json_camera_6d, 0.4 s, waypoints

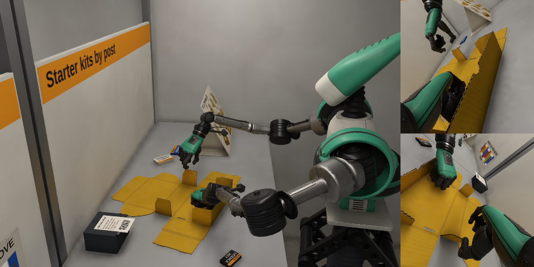R -43 142 1524, -15 89 43, -54 29 -79, 22, tips 16 21 106, 17 72 108, 6 44 74, -10 40 66, -21 39 60. L 17 299 1387, -8 84 54, 37 53 -77, 6, tips 15 -18 106, 20 -35 72, 6 -43 74, -10 -40 66, -21 -39 60. Base. Camera 809, 0 -92 -38
{"right": {"position": [-0.043, 0.142, 1.524], "rotation": [0.829, 0.350, -0.436, -0.538, 0.287, -0.792], "gripper": 0.022, "thumb": [0.016, 0.021, 0.106], "index": [0.017, 0.072, 0.108], "middle": [0.006, 0.044, 0.074], "ring": [-0.010, 0.040, 0.066], "little": [-0.021, 0.039, 0.060]}, "left": {"position": [0.017, 0.299, 1.387], "rotation": [0.925, -0.136, 0.354, 0.370, 0.527, -0.765], "gripper": 0.006, "thumb": [0.015, -0.018, 0.106], "index": [0.020, -0.035, 0.072], "middle": [0.006, -0.043, 0.074], "ring": [-0.010, -0.040, 0.066], "little": [-0.021, -0.039, 0.060]}, "base": [0.000, 0.000, 0.000]}

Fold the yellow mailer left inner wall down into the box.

{"right": {"position": [-0.068, 0.174, 1.558], "rotation": [0.863, 0.365, -0.350, -0.473, 0.336, -0.815], "gripper": 0.022, "thumb": [0.016, 0.021, 0.106], "index": [0.017, 0.072, 0.107], "middle": [0.006, 0.044, 0.074], "ring": [-0.010, 0.040, 0.066], "little": [-0.021, 0.038, 0.059]}, "left": {"position": [0.017, 0.309, 1.390], "rotation": [0.926, -0.142, 0.351, 0.370, 0.532, -0.761], "gripper": 0.008, "thumb": [0.016, -0.016, 0.108], "index": [0.020, -0.035, 0.073], "middle": [0.006, -0.043, 0.074], "ring": [-0.010, -0.040, 0.066], "little": [-0.021, -0.039, 0.060]}, "base": [0.000, 0.000, 0.000]}
